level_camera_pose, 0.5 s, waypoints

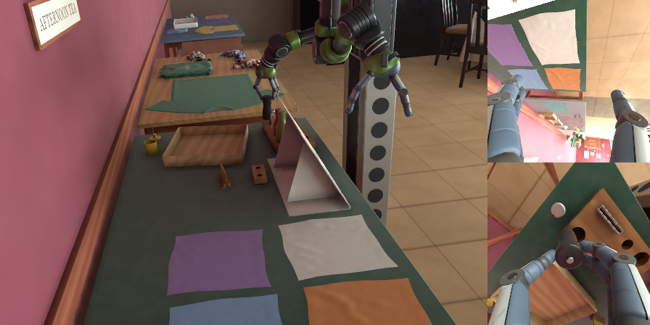R 59 592 1908, 1 100 0, 84 0 -54, 32, tips 0 -25 145, 12 23 146, -12 24 147. L 319 400 1121, -14 89 -44, 99 9 -12, 126, tips 0 75 145, 12 -74 147, -12 -74 147. Base. Camera 743, -3 42 90, 100 7 0
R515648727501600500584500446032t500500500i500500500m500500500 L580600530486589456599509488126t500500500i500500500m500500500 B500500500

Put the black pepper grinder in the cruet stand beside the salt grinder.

R519650723505600500596495471017t500515496i500488497m500485496
